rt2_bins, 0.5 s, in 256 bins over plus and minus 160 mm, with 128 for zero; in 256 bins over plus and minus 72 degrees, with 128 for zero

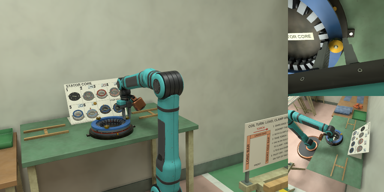R 557 -66 77, 0 0 -100, 5 -100 0, 29. Base. Camera -961 764 641, 82 -52 -24, -55 -84 -5

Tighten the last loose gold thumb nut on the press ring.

0 128 128 139 128 128 128 140 128 128 128
